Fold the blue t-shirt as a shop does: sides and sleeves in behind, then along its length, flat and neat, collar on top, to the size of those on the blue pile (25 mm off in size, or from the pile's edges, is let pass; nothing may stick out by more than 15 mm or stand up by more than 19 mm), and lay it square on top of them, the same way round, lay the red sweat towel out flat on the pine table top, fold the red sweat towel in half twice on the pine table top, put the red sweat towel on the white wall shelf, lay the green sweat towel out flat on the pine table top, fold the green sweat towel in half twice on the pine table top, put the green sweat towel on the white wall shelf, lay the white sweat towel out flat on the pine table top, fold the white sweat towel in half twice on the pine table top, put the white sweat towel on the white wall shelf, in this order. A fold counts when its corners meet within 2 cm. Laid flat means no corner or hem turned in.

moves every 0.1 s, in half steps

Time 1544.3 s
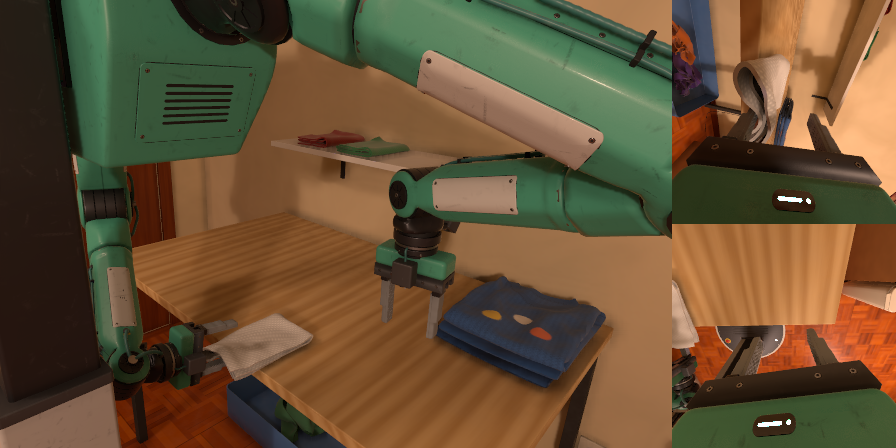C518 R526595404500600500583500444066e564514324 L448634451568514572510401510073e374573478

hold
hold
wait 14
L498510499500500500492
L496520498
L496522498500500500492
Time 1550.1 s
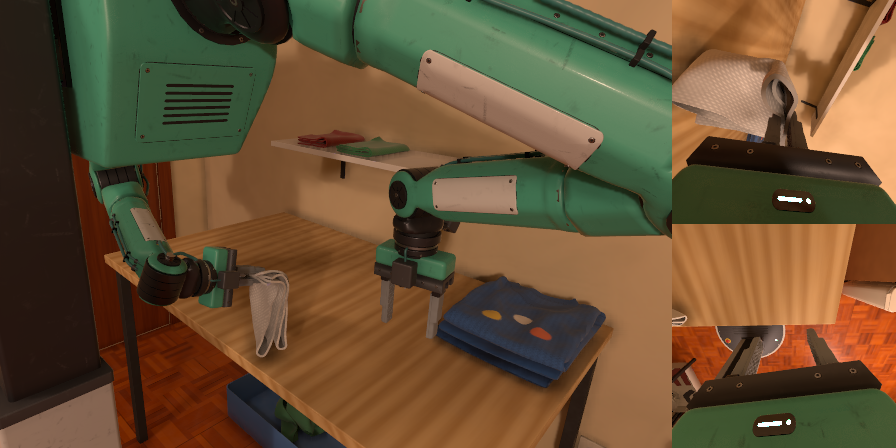C518 R526595405500600500583500444066e564514324 L462600466567526570506405530010e372563499

L537442540488498497500
L539440541488496497500
L540438544488494497500
L542436544489494495500
L544436545491494496500e528484530
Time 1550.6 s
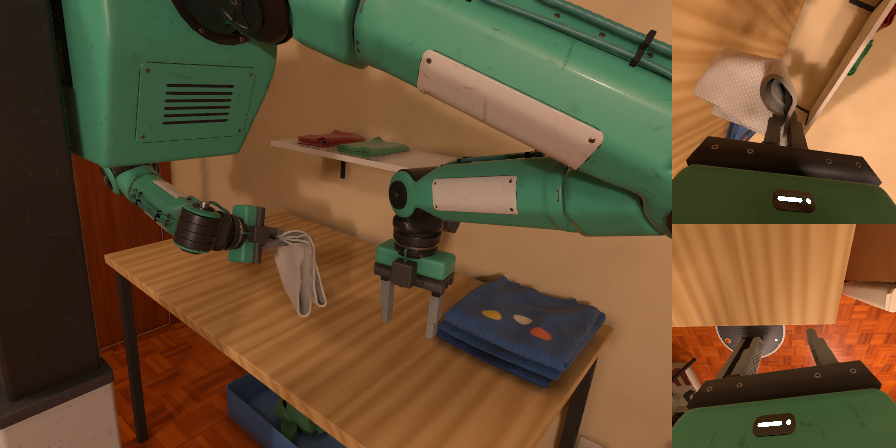C518 R526595405500600500583500444066e564514324 L473584478564532570502408540010e375559507

L544436545491494496500
L543436543491494496500
L541434542493494497500
L541432542495494498500
L539432541
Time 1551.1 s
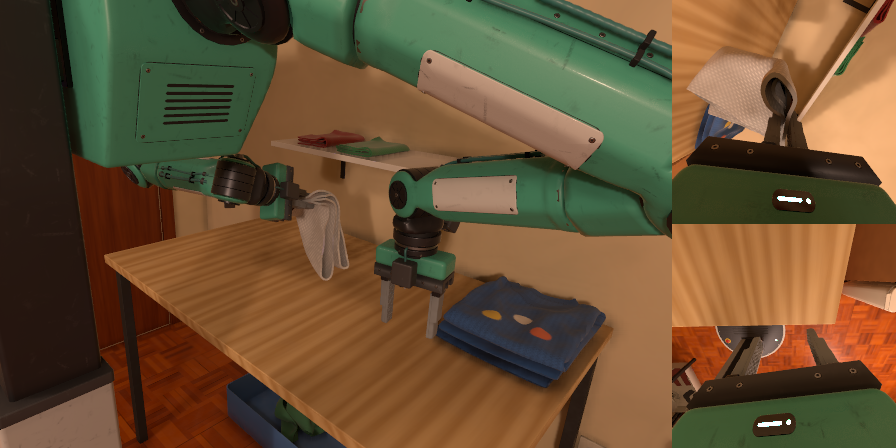C518 R526595404500600500583500444066e564514324 L485566490561535571498411545010e384555514

L538432538498496499500
L540430539
L538428538498496499500e552470531
L538428538497496501500e560454543
L538430538e561446546
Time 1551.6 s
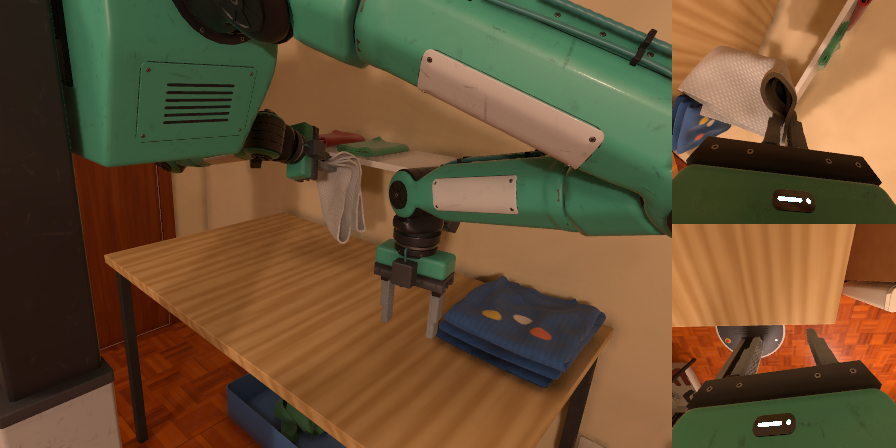C518 R526595404500600500583500444066e564514323 L497547500559536572498411546010e397547522

L538430538497496501500e559442545
L538428538e557440540
L540426539498496499500e552438536
L538428538498496499500e547438533
L536424538497496501500e545430533
